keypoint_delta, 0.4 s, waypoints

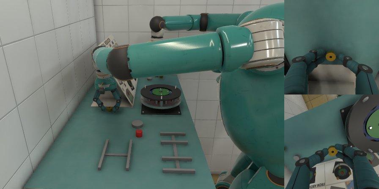R 69 343 1073, 0 100 2, -31 1 -95, 15, tips 0 -16 144, 12 15 146, -12 17 146. L -145 433 872, 5 100 9, -99 4 11, 35, tips 0 27 145, 12 -25 147, -12 -26 146. Base. Camera 452, 0 39 92, 100 0 0

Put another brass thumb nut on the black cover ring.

R480493466484500486522500515t500518492i500485494m500484493 L500500500495500501504500499t500500500i500500500m500500500 B500500500
